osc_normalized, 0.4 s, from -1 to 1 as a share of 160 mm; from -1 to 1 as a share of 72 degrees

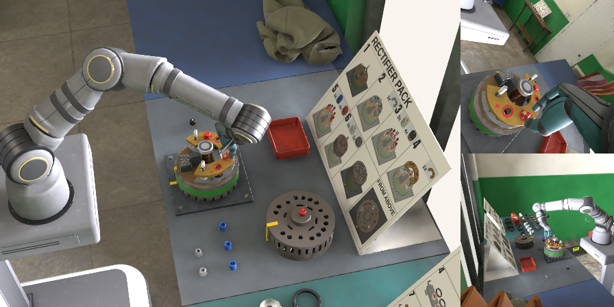R 496 -23 121, 5 2 -100, -24 97 0, 9, tips 13 24 104, 13 54 105, 5 36 62. Base. Camera 315 -1001 1279, 12 64 -76, 98 -21 -2

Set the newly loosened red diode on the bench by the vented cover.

[0.000, -0.004, -0.066, 0.000, 0.000, 0.000, 0.79, 0.000, 0.000, 0.000, 0.000, 0.000, 0.000, 0.000, 0.000, 0.000, 0.000, 0.000, 0.000]
